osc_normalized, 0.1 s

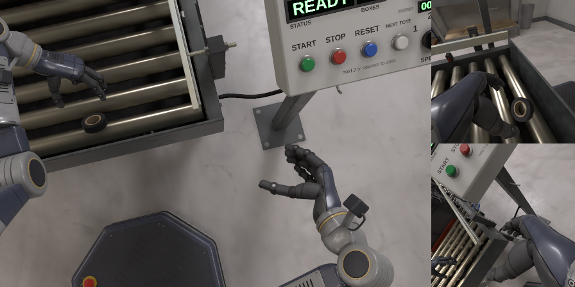R 489 -113 336, -10 91 -40, 88 -11 -47, 86, tips 15 -4 124, 21 97 126, 4 97 125, -12 98 122, -28 98 106. L 410 361 169, -36 -36 -86, -71 71 0, 86, tips 15 4 124, 24 -98 125, 6 -97 125, -10 -40 66, -22 -39 60. Camera 369 -58 1107, 12 9 -99, 52 -85 -1

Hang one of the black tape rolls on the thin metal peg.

[0.000, 0.000, 0.000, 0.000, 0.000, 0.000, -0.79, 0.000, 0.000, 0.000, 0.000, 0.000, 0.000, 0.000, 0.000, 0.000, 0.000, 0.000, 0.000, 0.000, 0.000, 0.000, -0.006, -0.014, -0.021, 0.000, 0.000, 0.000, -0.78, 0.000, 0.000, 0.000, 0.000, 0.000, 0.000, 0.000, 0.000, 0.000, 0.000, 0.000, 0.000, 0.000, 0.000, 0.000]
